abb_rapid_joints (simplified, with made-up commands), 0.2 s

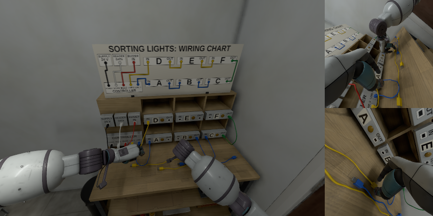R joints 42 26 -42 106 -5 -91 26, 696 -182 36, 6 -47 -88, 100 6 4, 11, tips 21 36 153, 23 81 154, 9 54 92. L joints 76 66 -89 124 21 -18 24, 612 138 137, 54 -16 -82, -33 86 -38, 11, tips 22 -36 153, 24 -80 155, 9 -55 93. Torso joints 540. Base. Head 0 29. Camera 156 0 695, 88 0 -48, 0 -100 0
T_ROB_R: MoveAbsJ [41.6,26.3,-41.9,106.1,-5.5,-91.4,26.4], v10, fine, tool0;
T_ROB_R: g_MoveTo 10.5;
T_ROB_R: Set_thumb [21.5,36.4,152.6];
T_ROB_R: Set_index [23.3,80.6,154.2];
T_ROB_R: Set_middle [8.9,54.2,92.1];
T_ROB_L: MoveAbsJ [76.4,66.4,-89.1,123.7,21.3,-17.7,23.5], v10, fine, tool0;
T_ROB_L: g_MoveTo 10.6;
T_ROB_L: Set_thumb [21.6,-36.0,153.3];
T_ROB_L: Set_index [23.5,-79.6,154.7];
T_ROB_L: Set_middle [8.6,-54.6,92.7];
Set_torso [539.7];
Set_base [0.0,0.0,0.0];
Set_head [-0.1,28.7];

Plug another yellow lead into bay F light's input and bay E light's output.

T_ROB_R: MoveAbsJ [41.2,26.3,-41.9,105.8,-5.7,-91.0,26.8], v30, fine, tool0;
T_ROB_R: g_MoveTo 2.1;
T_ROB_R: Set_thumb [22.0,39.6,152.1];
T_ROB_R: Set_index [23.8,77.2,153.6];
T_ROB_R: Set_middle [8.9,53.9,89.7];
T_ROB_L: Set_thumb [21.6,-35.6,153.3];
T_ROB_L: Set_index [23.4,-79.5,154.7];
T_ROB_L: Set_middle [8.6,-54.6,92.9];
Set_base [0.1,0.0,0.0];
